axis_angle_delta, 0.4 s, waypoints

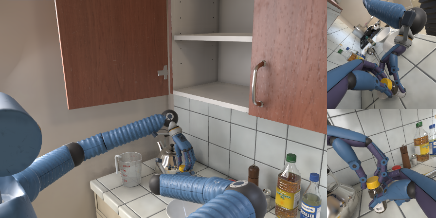R 794 354 89, 56 69 -45, 79 -61 6, 41, tips 15 15 145, 24 72 143, 6 70 143, -10 36 58. L 800 360 139, 1 0 -100, -3 100 0, 34, tips 13 -23 145, 24 -70 142, 6 -73 143, -10 -64 138. Camera -31 -595 783, 59 76 -27, 79 -61 -3

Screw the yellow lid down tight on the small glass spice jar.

right position: 0.0 0.0 0.0; rotation: 0.10 -0.08 0.99 0.5; gripper: 4.1; thumb: 0.0 -0.1 0.0; index: 0.0 0.1 0.0; middle: 0.0 0.1 0.1; ring: 0.0 -0.1 0.0
left position: 0.0 -0.1 -0.1; rotation: 0.03 0.21 -0.98 0.7; gripper: 1.9; thumb: -0.1 -3.1 -0.3; index: -0.3 2.1 -0.6; middle: 0.0 1.5 -0.5; ring: 0.0 0.0 0.0
